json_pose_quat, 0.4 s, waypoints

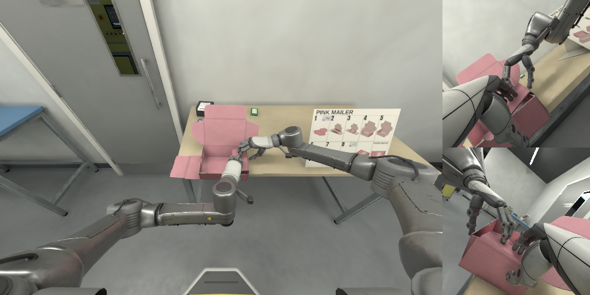R 630 -127 78, 3 46 -89, 7 89 46, 44, tips 14 21 134, 25 81 135, 7 81 135, -11 82 131. L 544 -75 64, 47 -12 -88, -85 22 -48, 83, tips 11 -2 134, 25 -102 135, 6 -100 135, -11 -100 131. Base. Head 0 45. Camera 136 -2 638, 71 0 -71, 0 -100 0
{"right": {"position": [0.630, -0.127, 0.078], "rotation": [0.007, 0.038, 0.971, 0.236], "gripper": 0.044, "thumb": [0.014, 0.021, 0.134], "index": [0.025, 0.081, 0.135], "middle": [0.007, 0.081, 0.135], "ring": [-0.011, 0.082, 0.131]}, "left": {"position": [0.544, -0.075, 0.064], "rotation": [0.153, -0.594, 0.765, -0.196], "gripper": 0.083, "thumb": [0.011, -0.002, 0.134], "index": [0.025, -0.102, 0.135], "middle": [0.006, -0.100, 0.135], "ring": [-0.011, -0.100, 0.131]}, "base": [0.000, 0.000, 0.000], "head": [0.000, 0.784]}

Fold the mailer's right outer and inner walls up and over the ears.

{"right": {"position": [0.629, -0.122, 0.060], "rotation": [0.009, 0.037, 0.969, 0.243], "gripper": 0.057, "thumb": [0.013, 0.015, 0.134], "index": [0.025, 0.088, 0.135], "middle": [0.007, 0.087, 0.135], "ring": [-0.011, 0.087, 0.131]}, "left": {"position": [0.545, -0.074, 0.060], "rotation": [0.149, -0.595, 0.767, -0.189], "gripper": 0.068, "index": [0.025, -0.093, 0.136], "ring": [-0.011, -0.101, 0.131]}}
